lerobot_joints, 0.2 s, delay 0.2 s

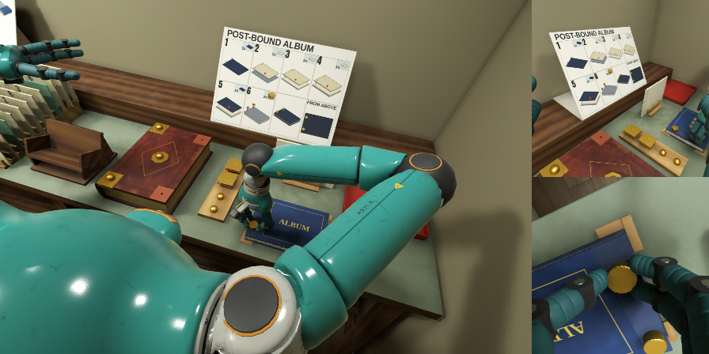R joints 100 62 -90 127 -91 73 -164, 355 -138 45, 0 0 -100, 34 94 0, 15, tips 0 -18 145, 12 15 146, -12 15 146. L joints 21 57 44 124 -69 68 -103, 402 304 384, 63 -77 -7, -77 -64 3, 126, tips 0 75 145, 12 -74 147, -12 -74 147. Torso joints 467. Base. Camera -59 -245 676, 68 14 -72, 28 -96 7
{"right_j1.pos": 99.7, "right_j2.pos": 61.9, "right_j3.pos": -89.9, "right_j4.pos": 127.5, "right_j5.pos": -91.0, "right_j6.pos": 73.1, "right_j7.pos": -163.6, "right_grip.pos": 12, "right_thumb_x.pos": 0.0, "right_thumb_y.pos": -17.5, "right_thumb_z.pos": 145.3, "right_index_x.pos": 11.5, "right_index_y.pos": 14.6, "right_index_z.pos": 146.3, "right_middle_x.pos": -11.5, "right_middle_y.pos": 15.0, "right_middle_z.pos": 146.3, "left_j1.pos": 21.4, "left_j2.pos": 56.5, "left_j3.pos": 44.0, "left_j4.pos": 123.6, "left_j5.pos": -69.0, "left_j6.pos": 67.7, "left_j7.pos": -103.1, "left_grip.pos": 100, "left_thumb_x.pos": 0.0, "left_thumb_y.pos": 75.1, "left_thumb_z.pos": 145.4, "left_index_x.pos": 11.5, "left_index_y.pos": -74.1, "left_index_z.pos": 146.5, "left_middle_x.pos": -11.5, "left_middle_y.pos": -74.1, "left_middle_z.pos": 146.5, "t1.pos": 466.9, "forward.pos": 0.0, "left.pos": 0.0, "turn_left.pos": 0.0}

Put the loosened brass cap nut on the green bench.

{"right_j1.pos": 99.9, "right_j2.pos": 61.9, "right_j3.pos": -89.7, "right_j4.pos": 127.3, "right_j5.pos": -90.5, "right_j6.pos": 73.5, "right_j7.pos": -165.9, "right_grip.pos": 1, "right_thumb_x.pos": 0.0, "right_thumb_y.pos": -5.4, "right_thumb_z.pos": 140.1, "right_index_x.pos": 11.5, "right_index_y.pos": 4.9, "right_index_z.pos": 142.4, "right_middle_x.pos": -11.5, "right_middle_y.pos": 4.6, "right_middle_z.pos": 142.5, "left_j1.pos": 21.4, "left_j2.pos": 56.5, "left_j3.pos": 44.0, "left_j4.pos": 123.6, "left_j5.pos": -69.0, "left_j6.pos": 67.7, "left_j7.pos": -103.1, "left_grip.pos": 100, "left_thumb_x.pos": 0.0, "left_thumb_y.pos": 75.2, "left_thumb_z.pos": 145.4, "left_index_x.pos": 11.5, "left_index_y.pos": -74.1, "left_index_z.pos": 146.5, "left_middle_x.pos": -11.5, "left_middle_y.pos": -74.1, "left_middle_z.pos": 146.5, "t1.pos": 467.0, "forward.pos": -0.1, "left.pos": 0.0, "turn_left.pos": 0.0}
